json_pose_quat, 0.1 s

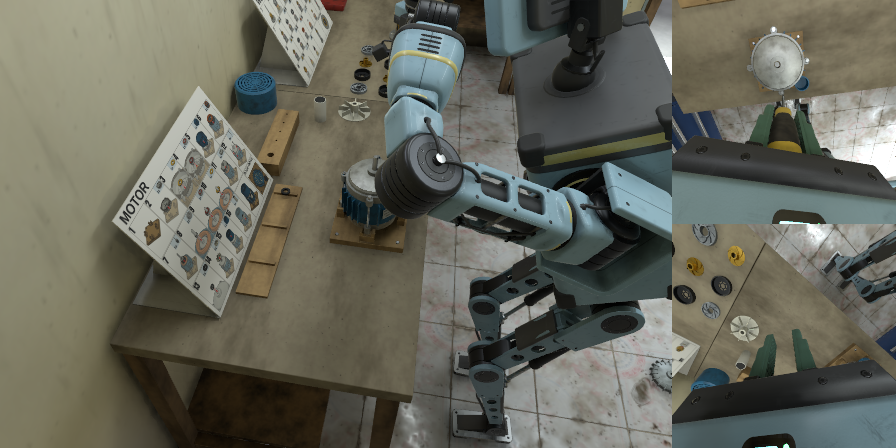R 396 -352 232, 0 0 -100, -77 64 0, 24. L 376 20 301, 8 -3 -100, -35 -94 0, 29. Base. Camera 374 877 927, 12 -66 -74, -98 -18 1
{"right": {"position": [0.396, -0.352, 0.232], "rotation": [0.001, -0.424, 0.906, 0.000], "gripper": 0.024}, "left": {"position": [0.376, 0.020, 0.301], "rotation": [0.007, 0.983, -0.177, 0.043], "gripper": 0.029}, "base": [0.000, 0.000, 0.000]}

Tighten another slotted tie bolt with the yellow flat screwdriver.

{"left": {"position": [0.376, 0.021, 0.300], "rotation": [-0.003, 0.997, 0.057, 0.043], "gripper": 0.000}}
